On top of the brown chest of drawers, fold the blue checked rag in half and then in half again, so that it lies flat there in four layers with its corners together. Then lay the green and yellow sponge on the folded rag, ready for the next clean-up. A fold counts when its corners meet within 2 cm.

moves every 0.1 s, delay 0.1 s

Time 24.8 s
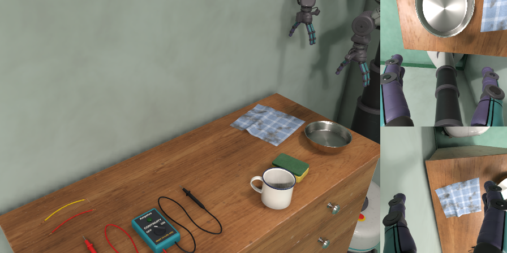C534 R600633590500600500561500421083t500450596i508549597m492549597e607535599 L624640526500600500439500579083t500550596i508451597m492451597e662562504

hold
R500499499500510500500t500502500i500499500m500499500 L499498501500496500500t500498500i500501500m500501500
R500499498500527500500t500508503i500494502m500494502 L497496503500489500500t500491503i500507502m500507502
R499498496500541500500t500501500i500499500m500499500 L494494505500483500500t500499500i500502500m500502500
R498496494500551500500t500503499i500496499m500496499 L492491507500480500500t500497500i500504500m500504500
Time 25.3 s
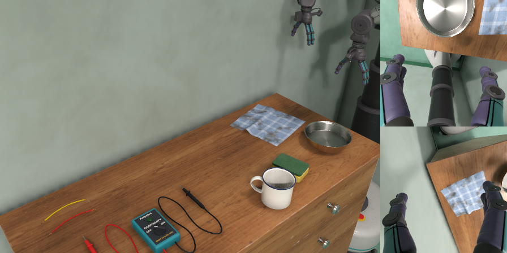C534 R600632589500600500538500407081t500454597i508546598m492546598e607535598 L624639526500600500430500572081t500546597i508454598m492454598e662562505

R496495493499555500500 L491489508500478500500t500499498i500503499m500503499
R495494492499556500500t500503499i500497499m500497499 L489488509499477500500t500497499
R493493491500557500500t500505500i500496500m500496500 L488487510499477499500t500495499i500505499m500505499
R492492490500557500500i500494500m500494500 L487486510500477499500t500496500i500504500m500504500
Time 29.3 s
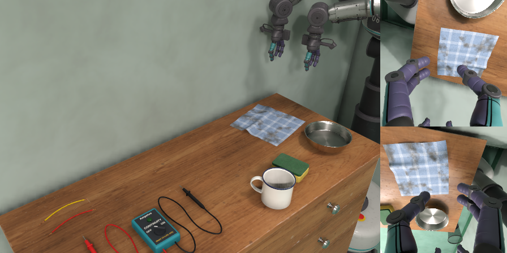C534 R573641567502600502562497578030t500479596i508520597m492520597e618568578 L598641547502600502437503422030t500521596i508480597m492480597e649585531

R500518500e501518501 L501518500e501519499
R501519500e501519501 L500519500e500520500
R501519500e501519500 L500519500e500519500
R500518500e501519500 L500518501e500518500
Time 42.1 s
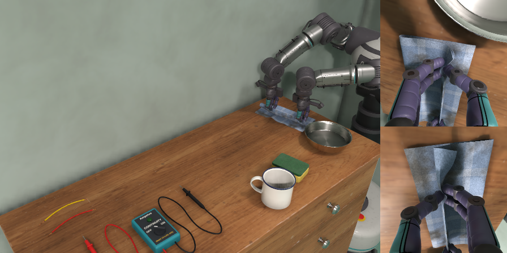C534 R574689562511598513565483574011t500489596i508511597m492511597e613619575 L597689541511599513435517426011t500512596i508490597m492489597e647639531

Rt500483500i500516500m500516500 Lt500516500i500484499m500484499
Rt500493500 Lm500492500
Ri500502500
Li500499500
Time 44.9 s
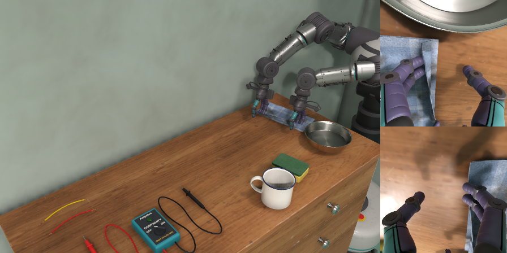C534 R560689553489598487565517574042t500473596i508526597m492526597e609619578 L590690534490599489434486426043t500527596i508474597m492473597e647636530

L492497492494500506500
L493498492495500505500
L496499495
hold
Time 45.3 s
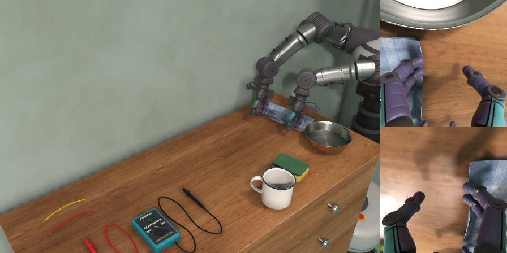C534 R561689553489598487565517574042t500473596i508526597m492526597e609619578 L586689531483597481436475428043t500527596i508474597m492473597e647635531

L500500500499500500500
hold
hold
R502502500 L501502502
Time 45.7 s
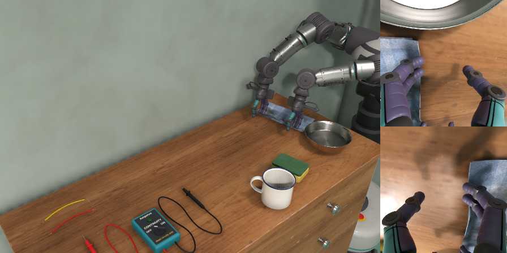C534 R560689553489598487565517574042t500473596i508526597m492526597e609619578 L586689530483597480436474428043t500527596i508474597m492473597e647635531

R503504501 L502504503
R503504501 L502503503
R502501501
R501496501 L501496500
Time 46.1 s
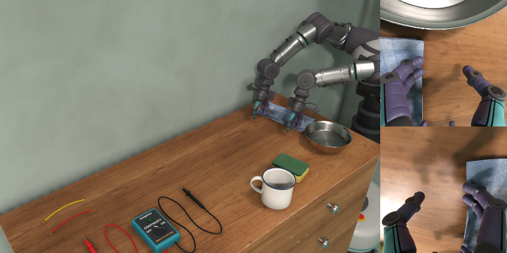C534 R561691553489598487565517574042t500473596i508526597m492526597e610619578 L587691532483597480436474428043t500527596i508474597m492473597e647635531

R501491500 L501491500
R501486501 L501485501
R501482502 L501482502
R501488501 L501488501
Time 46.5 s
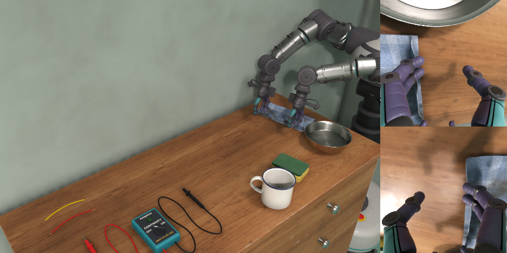C534 R562686554489598487565517574042t500473596i508526597m492526597e611617579 L587686532483597480436474428043t500527596i508474597m492473597e648633530

hold
L500499500
hold
hold
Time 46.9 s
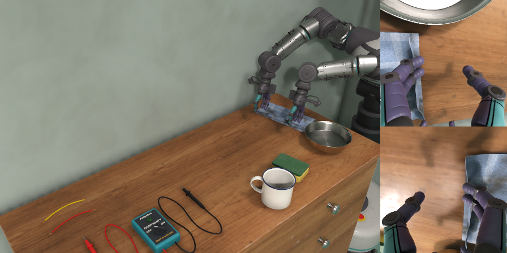C534 R562684554489598487565517574042t500473596i508526597m492526597e611615579 L587684532483597480436474428043t500527596i508474597m492473597e648631530

hold
R511500503502501499500 L507500505502499499500
R520501505503501498500 L514501509503499498500
R521506503 L516507508
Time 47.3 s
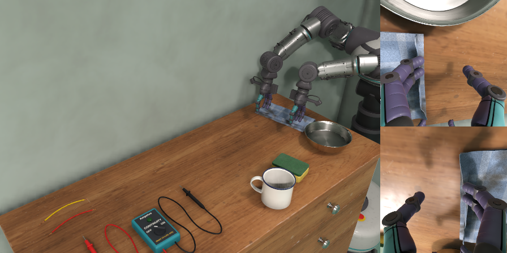C534 R565685555490599489566515574042t500473596i508526597m492526597e613614579 L589684533484597482436476427043t500527596i508474597m492473597e648630529

R516511500 L512513505501500499500
R507511497 L504513499
R499509493 L497510494
R494506491 L493505492
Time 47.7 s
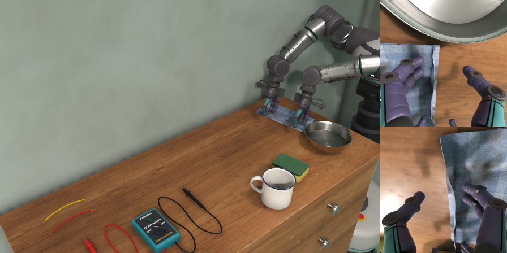C534 R570689554490599489566514574042t500473596i508526597m492526597e616613577 L593689534485598484436478426043t500527596i508474597m492473597e650629526

R493503491 L493502491
R494502493 L494502493
R496503495 L496502495
L498501497
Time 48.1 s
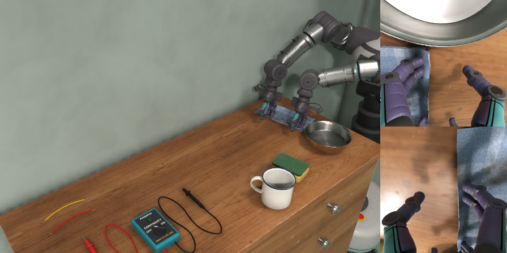C534 R567691550491599490566514574042t500473596i508526597m492526597e613618575 L590690531486598483436478426043t500527596i508474597m492473597e648633527

R499500499
hold
hold
hold
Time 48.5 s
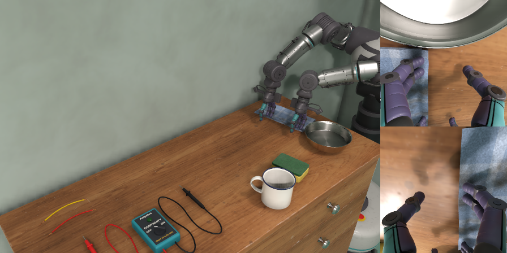C534 R567691550490599489566514574042t500473596i508526597m492526597e613619575 L589691530485598483436478427043t500527596i508474597m492473597e648634527

R501501500 L500501500
R500502500 L500501500499501501500
R500502500
R500502500 L500500500
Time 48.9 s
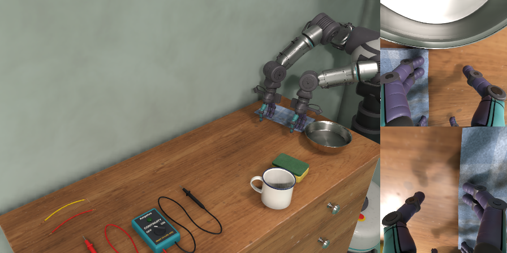C534 R567692550490599489566514574042t500473596i508526597m492526597e613619575 L589691530484597483435477427043t500527596i508474597m492473597e648634527

R500502500501499499500
R500502500 L500501500
R500502500500500500500
hold
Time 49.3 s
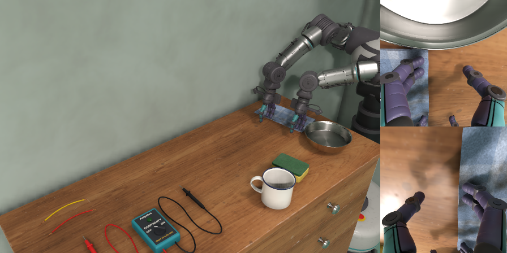C534 R567692550491599490566513574042t500473596i508526597m492526597e613620575 L589691530484597483435477427043t500527596i508474597m492473597e648634527

R500501500 L500501500
Lm500501500
hold
hold
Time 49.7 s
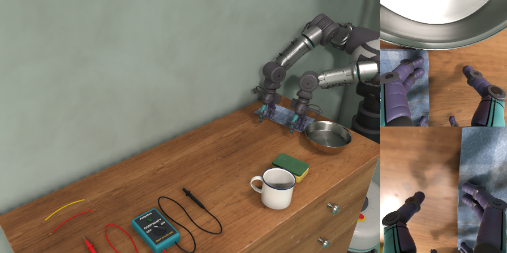C534 R567692550491599490566513574042t500473596i508526597m492526597e613620575 L589691530484597483435477427042t500527596i508474596m492474597e648634527

Ri500501501m500501500
R500502500
hold
Ri500502500
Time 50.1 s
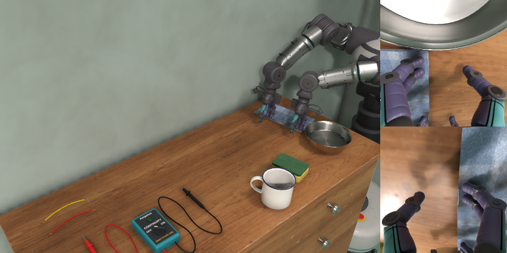C534 R567692550491599490566513574042t500473596i508525597m492526597e613620575 L589691530484597483435477427042t500527596i508474596m492474597e648634527

L500501500i500500501
R500501500
hold
hold
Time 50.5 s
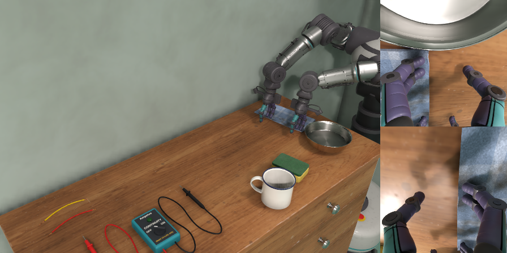C534 R567692550491599490566513574042t500473596i508526597m492526596e613620575 L589691530485597483435477427042t500527596i508474597m492474597e648634527

R500502500 L500501500500500500500
Ri500503501 Li500499500
Lm500499500
hold
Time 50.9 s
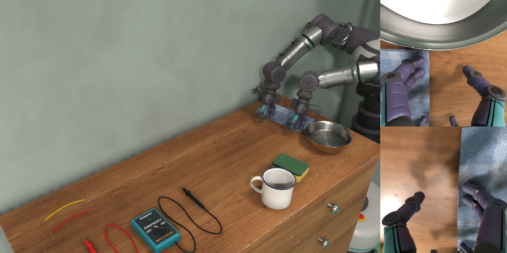C534 R567692550491599490566513574042t500473596i508526597m492526596e613620575 L590691530485597483435477427042t500527596i508474597m492474597e648634527

Rm500502501
R500501500
hold
R500502500 Li500498500
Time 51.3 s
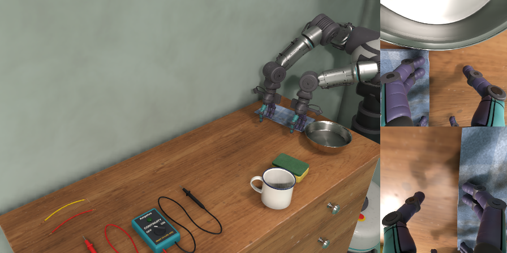C534 R567692550491599490566513574042t500473596i508526597m492526597e613620575 L589691530485597483435477427042t500527596i508474597m492474597e648634527

Ri500503500m500502500
hold
hold
R500495500i500504500 L500494500m500499500
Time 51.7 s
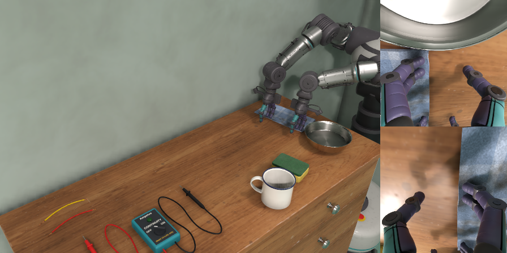C534 R567692550491599490566513574042t500473596i508526597m492526597e613620575 L589692530485597483435477427042t500527596i508474597m492474597e648634527

R501489500t500499499i500505500m500504500 L500486500
R506488502501500500500t500495500i500506500m500506500 L503477501
R512490504502500498500t500498500i500501500m500502500 L507471501t500502500i500499500m500498500
R517492506502500498500t500495500i500502500m500503500 L515474499502503498500t500505500i500495500m500495500
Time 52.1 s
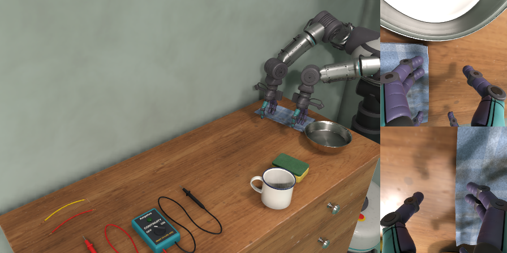C534 R569688551493599492566511575050t500470596i508531597m492531597e615616575 L591683531485597483435477427044t500528596i508473597m492473597e650628526

R519493507502500498500t500498500m500501500 L523481496505505495500t500502500i500499500m500498500
R520495507503500498500t500494500i500504500m500505500 L531486495505506494500t500504500i500496500m500496500
R521498507503500497500t500492500i500507500m500508500 L536489496505506494500t500501500i500499500m500498500
R520500507503500497500t500492500i500508500m500508500 L539494498506506495500t500505500i500495500m500495500
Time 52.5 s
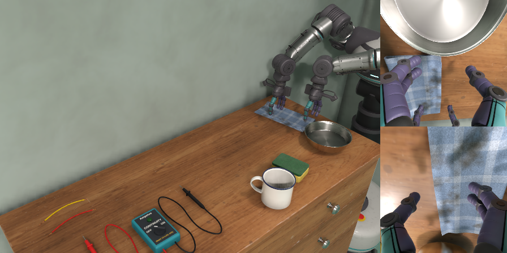C534 R578686554496600495566506575059t500465596i508534597m492535597e621611575 L603676529491599491428487432051t500532596i508469597m492469597e658619516

R518502507503500498500e506491503 L538498500505506494500t500501500i500499500m500499500
R515503505502500498500e503493503 L531500501505506494500t500504500i500496500m500496500
R511502504502500498500e503498500 L521500501505506495500t500506500i500494500m500494500
R506501502e502500499 L511500500503503497500t500510500i500490500m500490500
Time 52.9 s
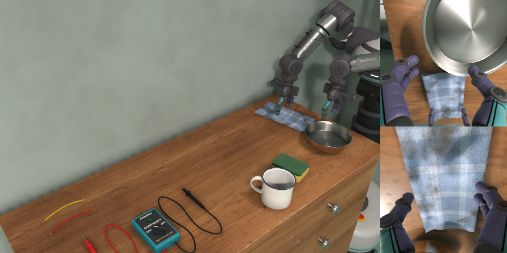C534 R585687556499600499566501575069t500460596i508540597m492540597e623608575 L617675529499600499421498438059t500536596i508465597m492465597e666615508

Lt500511500i500489500m500489500
R500500500 L500500500500500499500t500511500i500488500m500489500
Lt500508500m500492500
hold
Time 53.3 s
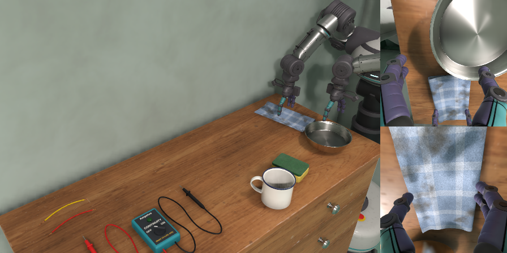C534 R585687556499600499566501575069t500459596i508540597m492540597e624608575 L618676529500600500421500439083t500549596i508451597m492452597e666615508

hold
R500507500501500499500
R501514500
R501513501
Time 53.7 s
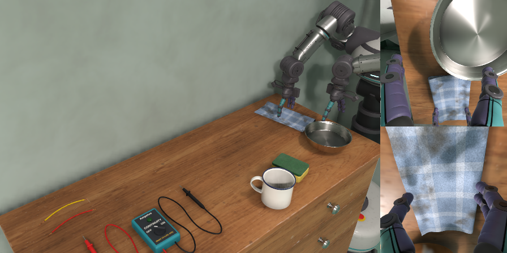C534 R585689556500600500566500575069t500459596i508540597m492540597e623609575 L618676529500600500421500439083t500550596i508450597m492450597e666615508

R500510501
R500507500
R500504500500499500500
R502501502500493500500
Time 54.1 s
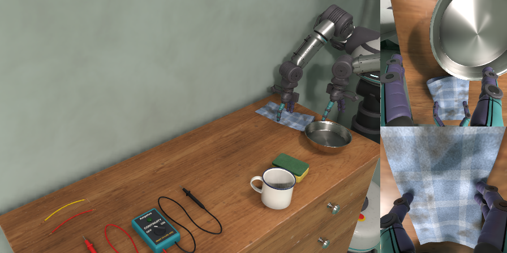C534 R585693556500600500566500575069t500460596i508540597m492540597e621612574 L618676529500600500421500439083t500550596i508450597m492450597e666615508

R503501504500485500500t500499500
R504501506500477500500m500501500
R505501508500472500500
R505501509500471500500
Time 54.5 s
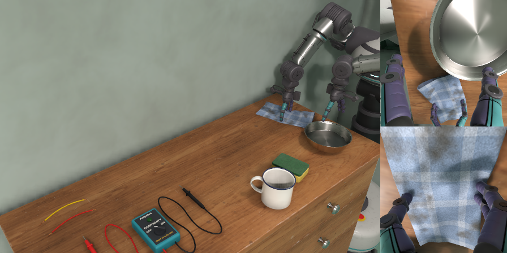C534 R587693559500600500540500592070t500458596i508540597m492539597e620609576 L618676529500600500421500439083t500550596i508450597m492450597e666615508

R505501509500470500500
R505501509500470499500t500501500
R505501509500470499500
R505501509500470500500m500502499
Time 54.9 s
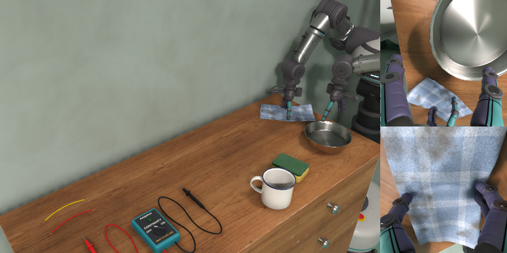C534 R589693562501600500502500600070t500459596i508540597m492539597e618607580 L618676529500600500421500439083t500550596i508450597m492450597e666615508

R505501509500470500500
R505501509500470500500
R505500509500471500500m500502500
R505500508500475500500
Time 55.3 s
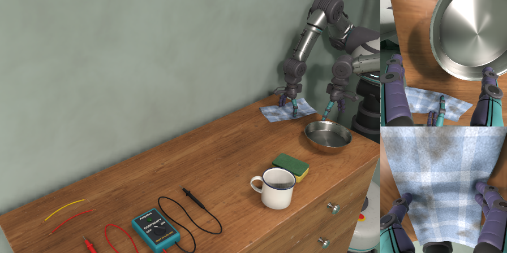C534 R591693566500600500454500589070t500459596i508540597m492541596e616604585 L618676529500600500421500439083t500550596i508450597m492450597e666615508

R504501506500480500500
R502501503500489500500
R501500501500496500500
hold
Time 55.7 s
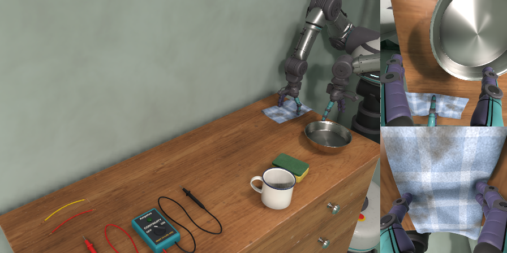C534 R592693567500600500439500579071t500459596i508540597m492541597e615603587 L618676529500600500421500439083t500550596i508450597m492450597e666615508

Rm500499500
hold
R500497500e497497502 L500496500e500496500
R500491500e497491502 L500490501e500490500
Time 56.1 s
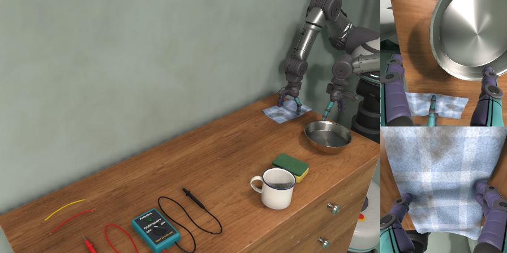C534 R592693567500600500439500579070t500459596i508540597m492541597e614603587 L618675529500600500421500439083t500550596i508450597m492450597e666615508

R500485500e499485501 L500484501e500484500
R500479501e501480501 L501479500e501480500
R500474501e503476502 L500474500e502477500
R500474500e502477501 L500475500e501477500
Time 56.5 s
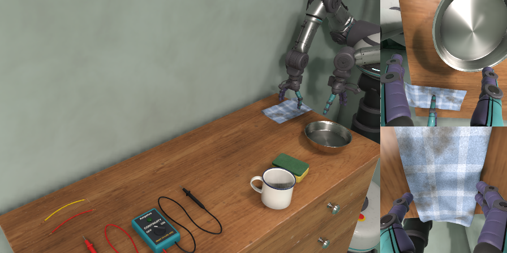C534 R592684567500600500439500579070t500459596i508540597m492541597e615594588 L618666529500600500421500439083t500550596i508450597m492450597e667606508

R500478500e500479500 L500478500e500478500
R500479500e500479500 L500479500e500479500
R500480500e500480500 L500480500e500480500
R500480500e500480500 L500481500e500480500
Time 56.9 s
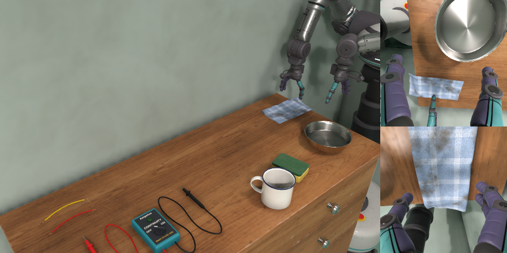C534 R592675567500600500439500579070t500459596i508540597m492541597e615587588 L618657529500600500421500439083t500550596i508450597m492450597e667599508

R500480500e500480500 L500480500e500480500
R500480500e500480500 L500480500e500480499
R500480500e500480500 L501480500e500480499
R500479500e500479500 L501479500e501479500
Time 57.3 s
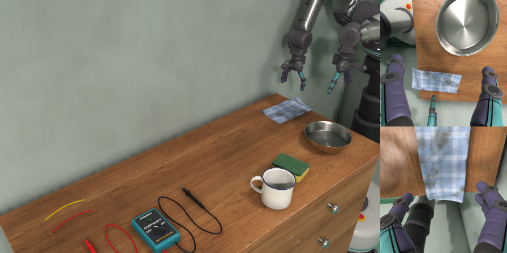C534 R592665567500600500439500579070t500459596i508540597m492541597e615576588 L618648529500600500421500439083t500550596i508450597m492450597e667588508

R500479500e500480500 L500479500e500479500
R501480500e500480500 L500480501e500480500
R501484500e498482499 L500484501e499482500
R500490500e497487498 L500490500e499486499
